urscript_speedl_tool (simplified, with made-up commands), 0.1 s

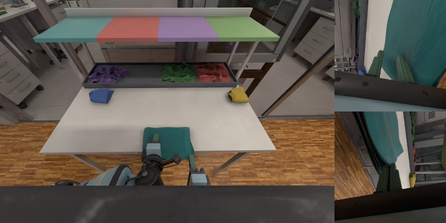R 99 509 156, 0 31 95, 0 -95 31, 3. L -48 496 234, 0 47 88, 0 88 -47, 29. Base. Head 0 52. Camera 1337, 0 78 62, 100 0 0

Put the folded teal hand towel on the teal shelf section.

right: speedl(in_tool([0.000, 0.000, 0.000, 0.00, 0.00, 0.00]), a=5)
right: rq_move(251)
left: speedl(in_tool([0.000, 0.005, 0.002, 0.00, 0.00, 0.00]), a=5)
left: rq_move(186)
set_base([0.000, 0.000, 0.00])
set_head([0.00, 0.00])
